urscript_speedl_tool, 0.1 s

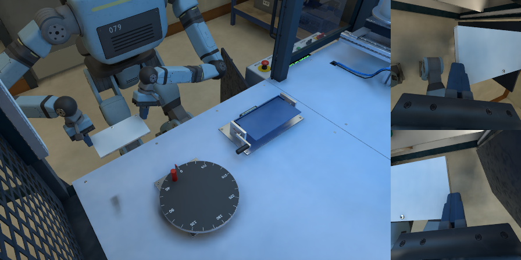R -467 811 725, 18 97 -13, -80 7 -60, 0. L -267 812 867, -24 89 -40, -79 -42 -45, 0. Camera 1670, -4 73 69, 100 5 0

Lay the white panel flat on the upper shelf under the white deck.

speedl(in_tool([-0.045, 0.021, 0.218, -0.03, -0.23, 0.06]), a=5) # right
rq_move(255) # right
speedl(in_tool([-0.044, -0.100, 0.202, 0.00, -0.21, -0.09]), a=5) # left
rq_move(254) # left
